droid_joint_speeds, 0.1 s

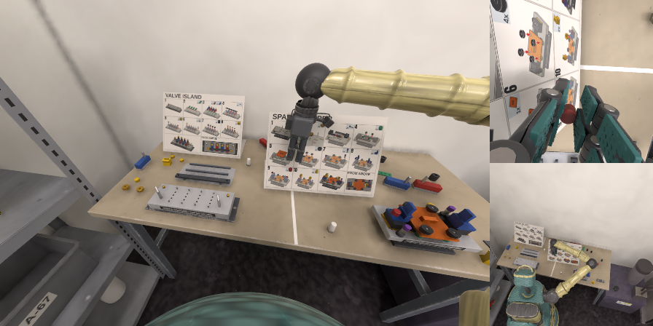R joints 123 50 76 119 -66 -91 -1, 601 -170 169, 0 0 -100, -93 38 0, 17. Torso joints 501. Base. Camera 137 0 501, 78 1 -63, 1 -100 0

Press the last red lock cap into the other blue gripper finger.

[0.01, 0.00, 0.00, 0.00, 0.01, -0.01, 0.00, 1.00, 0.000, 0.000, 0.000, -0.56]
